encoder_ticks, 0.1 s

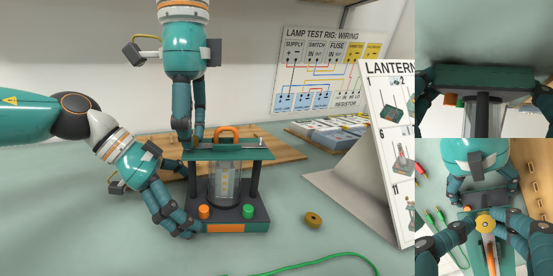R joints 114 44 -103 100 110 -67 92, 434 -64 973, 0 0 -100, 93 -36 0, 15, tips 0 -17 144, 12 14 146, -12 16 146. L joints 69 34 -72 80 -67 51 25, 436 -63 844, -19 -69 -69, 96 -27 0, 103, tips 0 60 146, 12 -60 147, -12 -60 147. Torso joints 486. Base. Head -16 24. Camera 197 -25 1077, 88 -25 -41, -27 -96 0
3346,2553,878,3189,3295,1288,3098,15,0,-17,144,12,14,146,-12,16,146,2834,2440,1226,2962,1280,2629,2335,103,0,60,146,12,-60,147,-12,-60,147,486,0,0,2048,1867,2321

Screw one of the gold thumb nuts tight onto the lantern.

3371,2538,836,3179,3327,1319,3422,1,0,-18,144,12,13,146,-12,15,146,2829,2438,1225,2958,1280,2627,2332,89,0,23,145,12,-28,147,-12,-28,147,487,0,0,2048,1868,2321
